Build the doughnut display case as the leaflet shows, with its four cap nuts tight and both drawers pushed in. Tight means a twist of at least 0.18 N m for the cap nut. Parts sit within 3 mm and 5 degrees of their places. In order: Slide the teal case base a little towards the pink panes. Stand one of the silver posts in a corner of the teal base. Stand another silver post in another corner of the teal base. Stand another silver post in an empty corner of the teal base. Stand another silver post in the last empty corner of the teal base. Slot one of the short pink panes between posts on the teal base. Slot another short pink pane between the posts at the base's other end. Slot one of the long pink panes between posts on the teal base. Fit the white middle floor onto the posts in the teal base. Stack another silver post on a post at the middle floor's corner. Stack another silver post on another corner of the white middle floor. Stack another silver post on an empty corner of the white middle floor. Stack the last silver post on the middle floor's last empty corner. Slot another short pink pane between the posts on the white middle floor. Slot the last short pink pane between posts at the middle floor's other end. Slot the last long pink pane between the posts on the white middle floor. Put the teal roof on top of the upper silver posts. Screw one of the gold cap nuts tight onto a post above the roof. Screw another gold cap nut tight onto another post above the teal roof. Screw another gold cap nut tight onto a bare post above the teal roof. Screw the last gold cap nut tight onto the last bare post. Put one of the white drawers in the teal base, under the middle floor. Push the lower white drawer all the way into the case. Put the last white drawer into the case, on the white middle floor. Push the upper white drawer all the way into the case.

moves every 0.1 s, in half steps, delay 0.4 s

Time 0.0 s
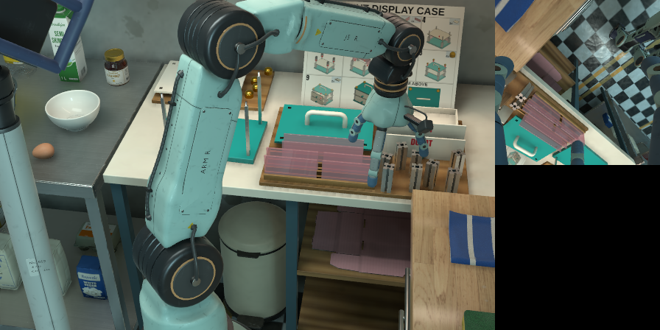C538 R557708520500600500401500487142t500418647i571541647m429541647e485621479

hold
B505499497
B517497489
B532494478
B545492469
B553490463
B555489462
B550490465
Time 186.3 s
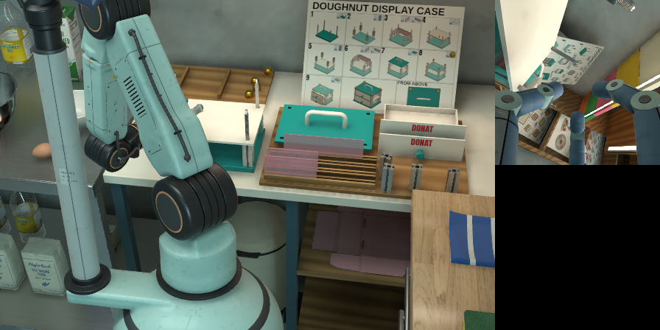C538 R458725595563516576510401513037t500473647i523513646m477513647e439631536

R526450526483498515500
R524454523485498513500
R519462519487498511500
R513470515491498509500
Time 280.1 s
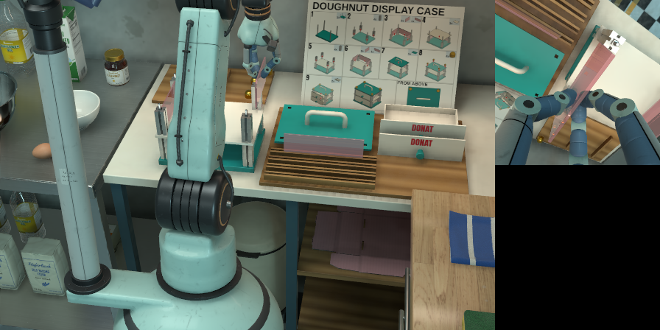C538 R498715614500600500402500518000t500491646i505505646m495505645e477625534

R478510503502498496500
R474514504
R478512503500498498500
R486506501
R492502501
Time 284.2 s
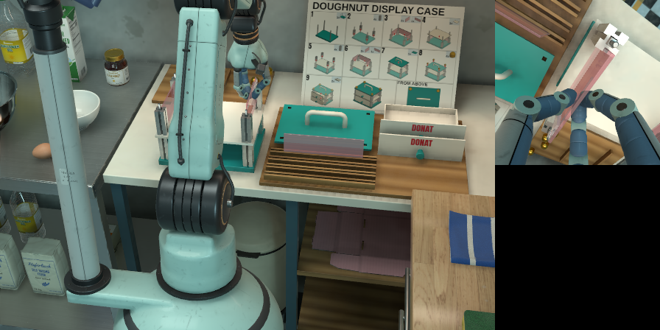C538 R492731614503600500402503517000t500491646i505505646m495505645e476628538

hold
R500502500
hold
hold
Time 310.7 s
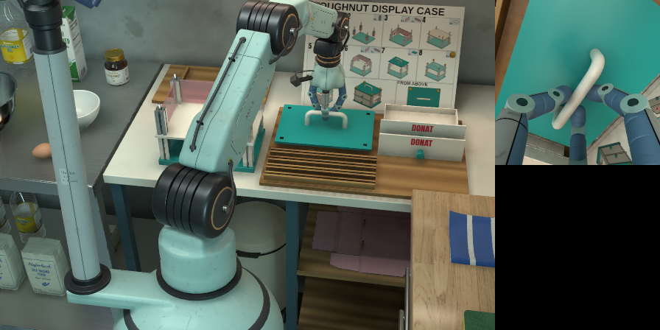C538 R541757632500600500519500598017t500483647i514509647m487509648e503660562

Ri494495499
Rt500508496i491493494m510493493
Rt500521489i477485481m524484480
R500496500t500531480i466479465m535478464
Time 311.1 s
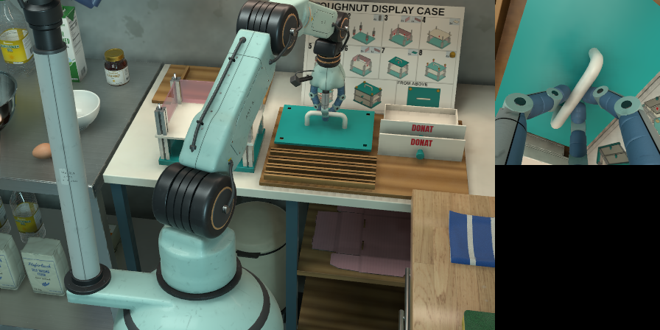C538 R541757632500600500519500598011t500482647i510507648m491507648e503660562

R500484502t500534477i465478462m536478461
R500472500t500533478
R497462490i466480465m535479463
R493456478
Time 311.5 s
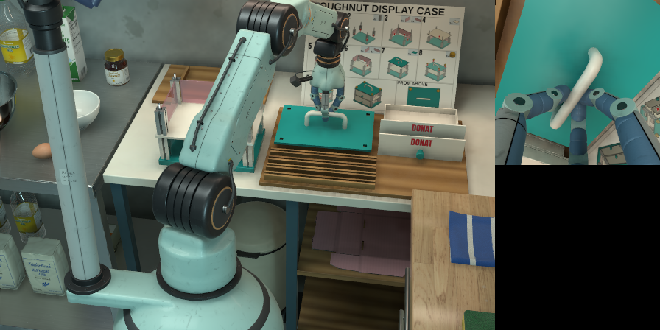C538 R541757632500600500519500598005t500483647i506505646m495504647e503660562

R488456465t500531479
R487460457
R487460457
R488456465
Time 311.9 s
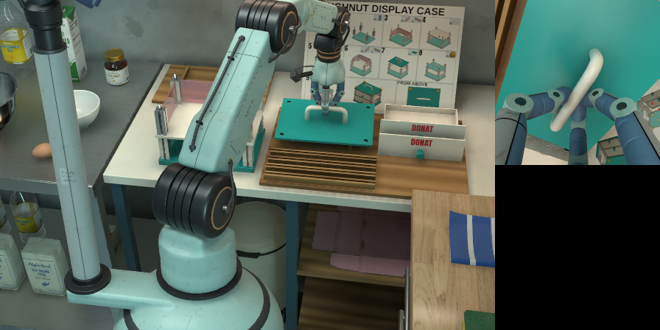C538 R541751631500600500519500598002t500485646i505504645m496504646e501655560

R488450473
R487446479
R487446481
R489444483498502502500
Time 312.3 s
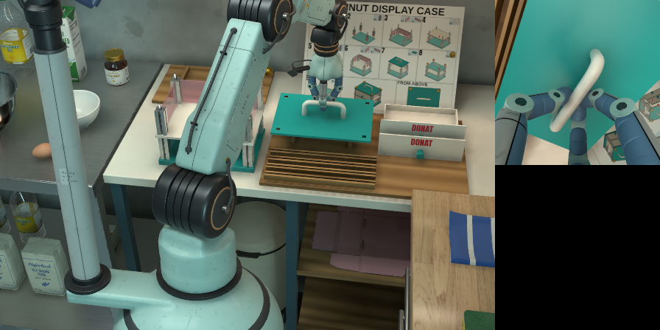C538 R538743622500600500519500598001t500486645i505504645m496504646e498645552

R491444485
R491442485
R487442485
R485444485
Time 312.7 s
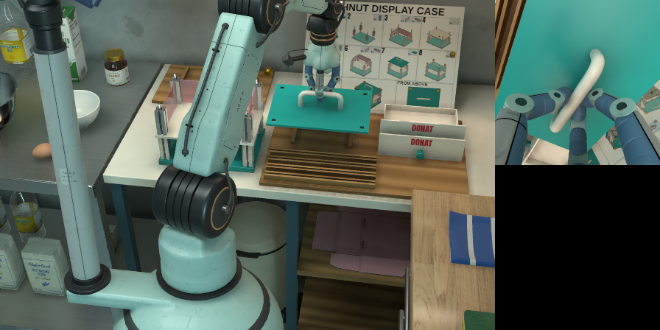C538 R535731618500600500519500598001t500486645i505504645m496504646e495638546

R479454489
R471464492
R460476497
R450486501
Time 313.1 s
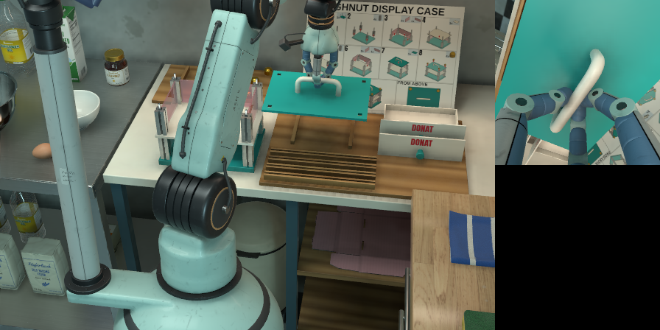C538 R533719615499600500519500598001t500486645i505504645m496503646e491633541

R444494504
R442496506
R440498506
R440498506
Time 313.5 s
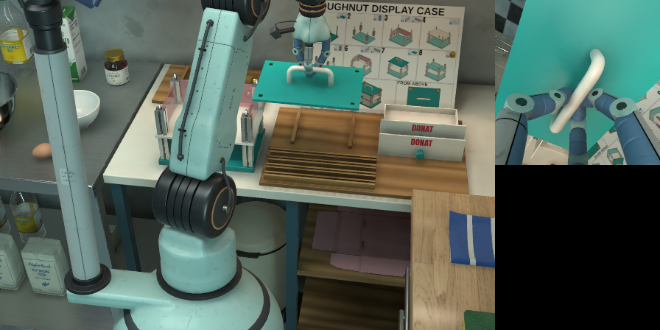C538 R526713613499600500519500598001t500486645i505503645m496503646e487630538

R442498506
R442498506i466480465
R440498504
R440498504
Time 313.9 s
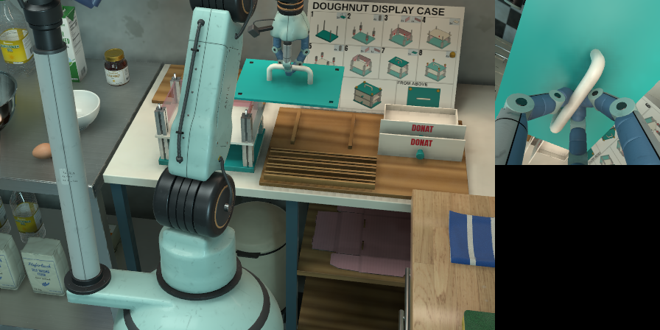C538 R513713614500600499520501598001t500487645i505503645m496503645e482628536

R442498504
R442498506
R442496506
R440496506
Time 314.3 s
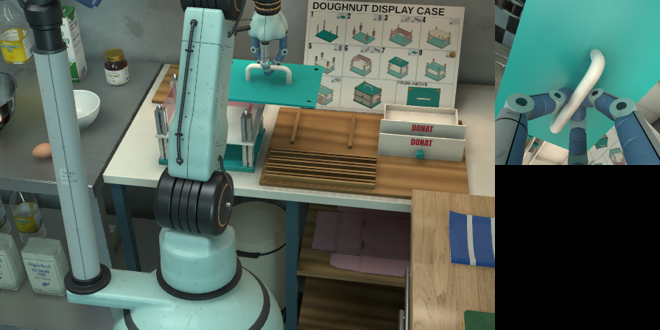C538 R500713616500600500520501598000t500487645i505503645m496503645e478626535

R440498504
R440498504
R442500506
R446504508
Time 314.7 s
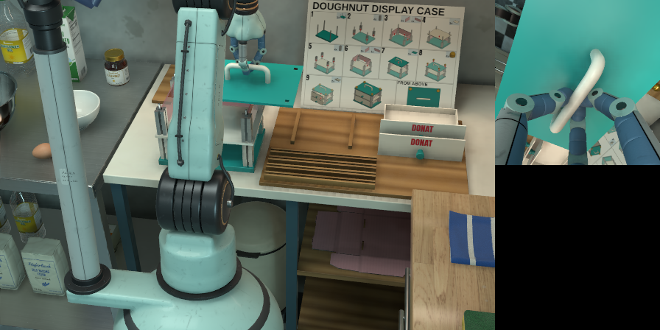C538 R488712617500600500520501598000t500487645i505503645m496503645e474626535

R450510507
R458512507
R470512504
R478508503
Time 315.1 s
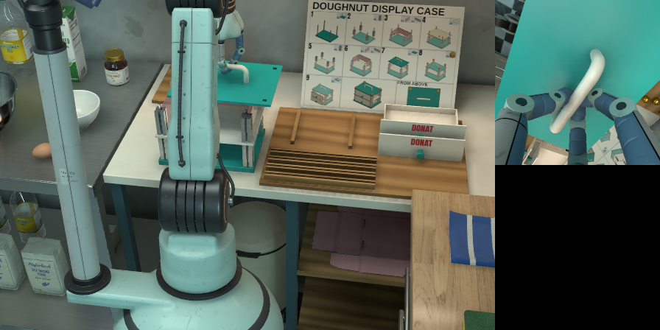C538 R475713618500600500519501598000t500487645i505503645m496503645e471626535

R488502503
R496498500
hold
hold
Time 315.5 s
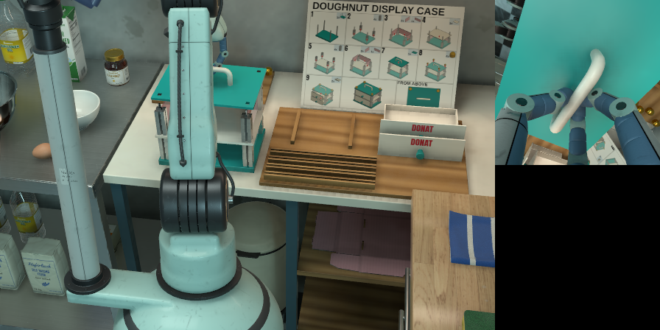C538 R467716619500600499520501598000t500487645i505503645m496503645e468627537

R502502500
R502506502498498498500
R502510504496498498500
R502510506496498498500
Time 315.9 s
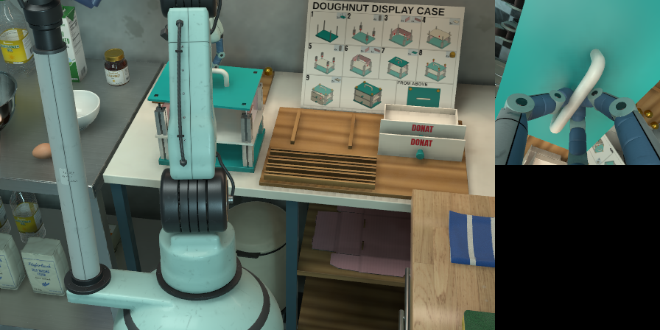C538 R466716620499600500520501598000t500487645i505503645m496503645e468627537

R502508504
R502504502498500498500
hold
R500500500
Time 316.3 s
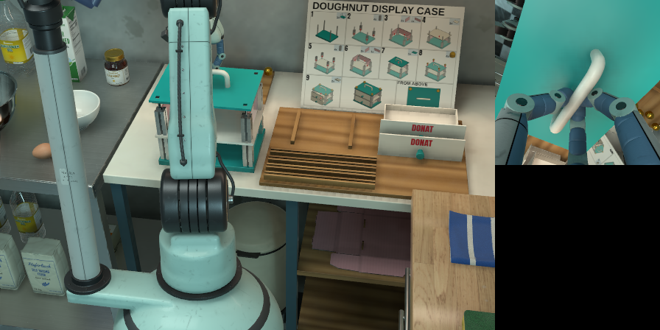C538 R466718620500600498519502598000t500487645i505503645m496503645e468628539

hold
hold
R500498500
hold
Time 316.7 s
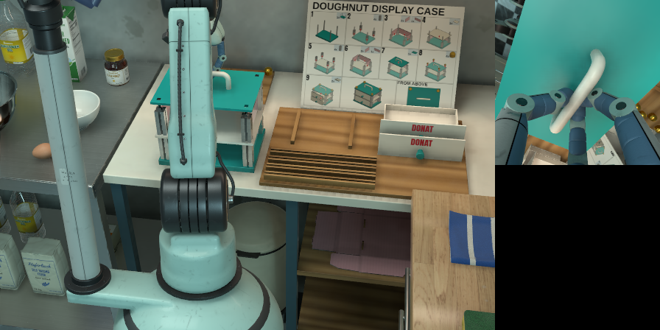C538 R467719620501600496518503598000t500487645i505503645m496503645e468629540

R498500502
R498502502
R500504500500498500500
R500504498
R500504500
R500504500
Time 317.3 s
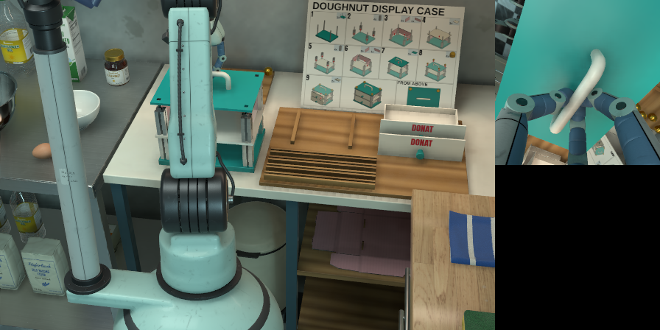C538 R466719621501600496518503598000t500487645i505503645m496503645e468629541

R500504500
R500504498
R500504500t500528481
R500504500
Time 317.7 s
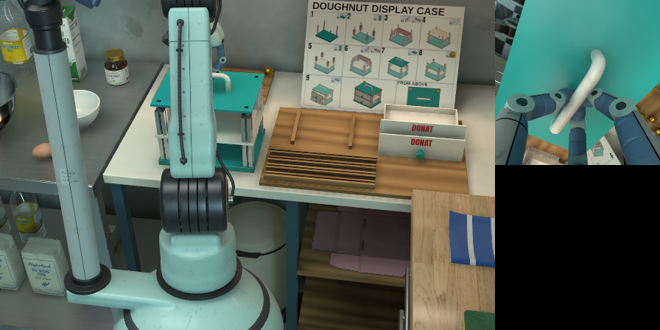C538 R466721621501600496517503598000t500487645i505503645m496503645e468629541

R500502500
R500500500
hold
hold
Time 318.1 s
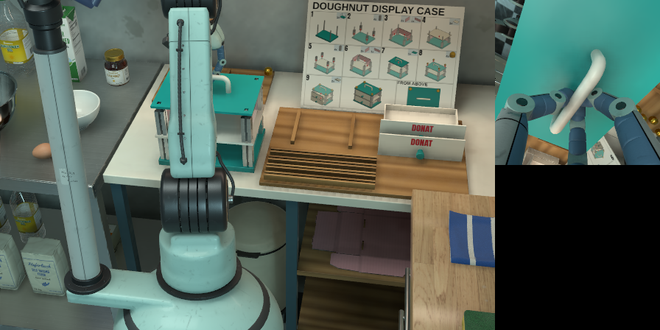C538 R466722621501600496517503598000t500488645i505502645m496503645e468629541

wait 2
R500500500
R500502500
R500504500
hold
R500502498
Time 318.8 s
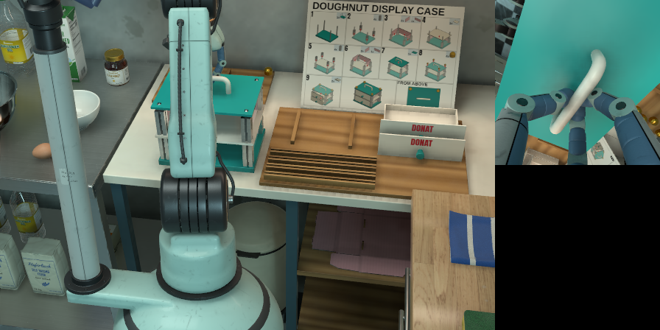C538 R466723621501600496517503598000t500488644i505502645m496502645e468630542

R500502498
R500502498
R502502500
R502502500
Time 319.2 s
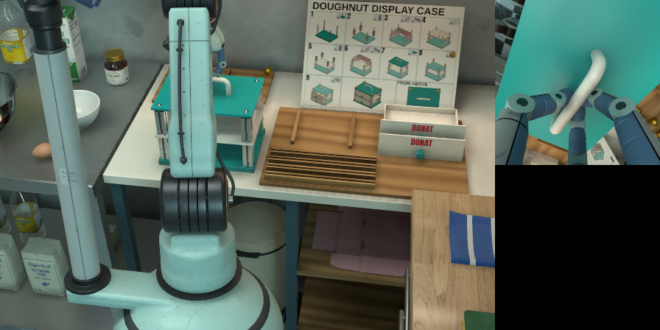C538 R466724621501600496517503598000t500488644i505502645m496502645e468630542

R500502500
R500502500
hold
R500500500m534481464
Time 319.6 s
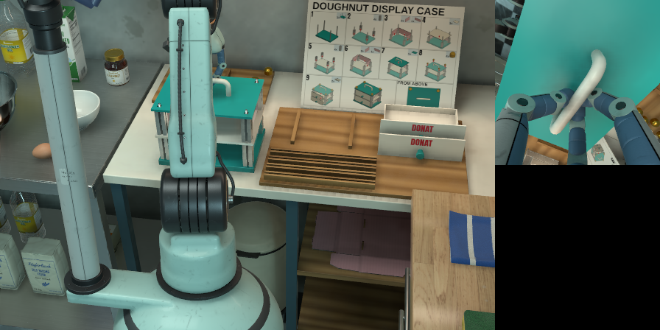C538 R466725621501600496517503598000t500488644i505502645m496502645e468630542

hold
hold
R500500500t500522486i470484473m530483472
Rt500514492i480490485m521489483
Rt500487506i506505503m494504503
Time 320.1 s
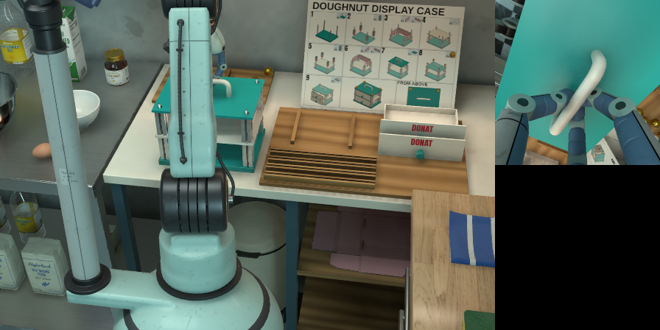C538 R466725621501600496517503598000t500489644i505501645m496501645e468630542

Rt500453509i536522509m455527508
Rt500437505i562538503m438538504
Rt500451498i555533499m446532498
Rt500474494m469518493
Rt500487496i515509495m486508495
Rt500492497
hold
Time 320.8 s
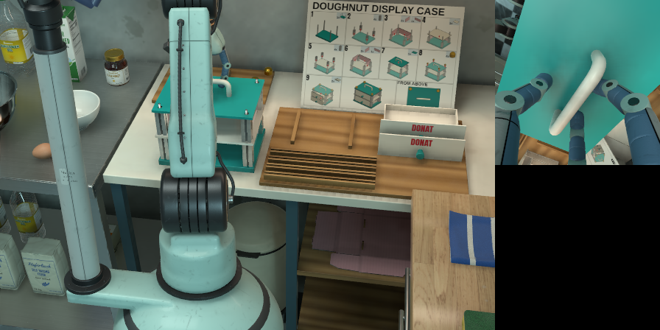C538 R466725621501600496517503598100t500438652i547527653m451528653e468630542

Rt500497499
R500496500t500507500i497498500m504498500
R500484500t500507501
R500470500t500512500i491494500m509495500
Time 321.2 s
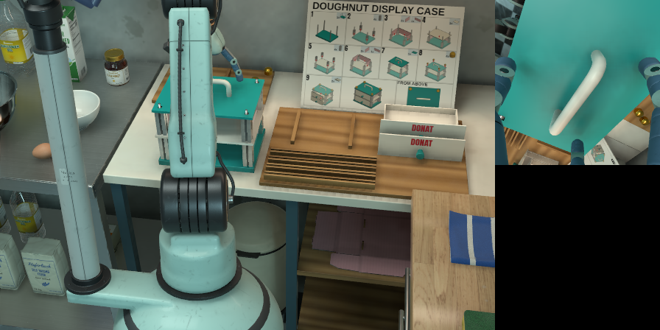C538 R466725621501600496517503598142t500418647i570541647m430540647e468630542

R500460500502502500500t500510499i491495499m509495499
R504460502508504499500t500508499i491495499m509495499
R510472503520506499500t500506499i491495499m509495499
R516484507528510498500t500505500i490494500m510494500
